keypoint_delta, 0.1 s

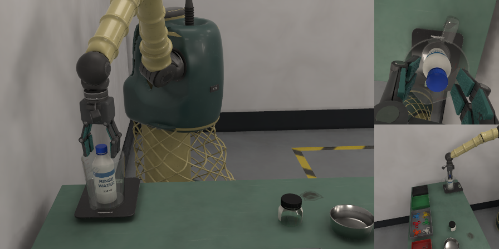R -250 523 1122, 0 100 0, -99 0 16, 66. Camera 708, -1 38 93, 100 2 0

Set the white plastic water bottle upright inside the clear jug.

R500491500537499494463499507
